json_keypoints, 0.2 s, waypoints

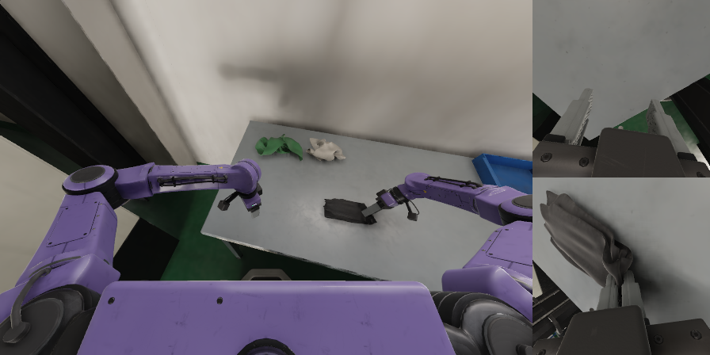R 402 -428 822, -20 58 -79, 26 -75 -61, 8. L 388 60 926, 0 0 -100, -87 -49 0, 70. Base. Head 0 57. Camera 120 0 1541, 54 0 -84, 0 -100 0
{"right": {"points": [425.5, -498.0, 917.3, 398.1, -417.9, 831.1, 405.6, -439.1, 813.7]}, "left": {"points": [388.0, 59.9, 1046.3, 348.6, 37.9, 926.3, 427.3, 82.2, 926.3]}, "base": [0.0, 0.0, 0.000], "head": [0.000, 1.000]}

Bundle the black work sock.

{"right": {"points": [426.5, -499.2, 918.3, 393.3, -404.1, 844.7, 410.8, -455.1, 802.7]}, "left": {"points": [388.2, 59.7, 1046.3, 348.8, 37.7, 926.3, 427.4, 81.9, 926.3]}}
